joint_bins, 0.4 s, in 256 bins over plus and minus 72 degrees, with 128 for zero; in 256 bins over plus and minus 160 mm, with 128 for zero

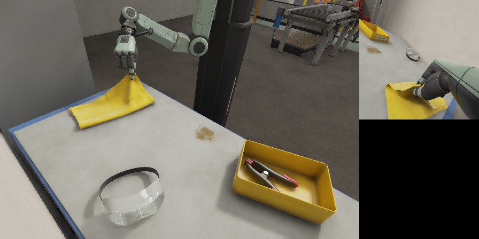R joints 41 -1 117 55 -101 -59, 464 -84 120, 16 25 -95, 75 60 28, 0, tips 19 47 150, 22 66 151, 8 54 76, -13 51 67. Torso joints 730. Camera 921 573 525, -60 -49 -64, -67 74 5

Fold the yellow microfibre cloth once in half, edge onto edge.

139 125 118 136 130 111 0 128 128 128 128 128 128 128 128 128 128 128 128 128
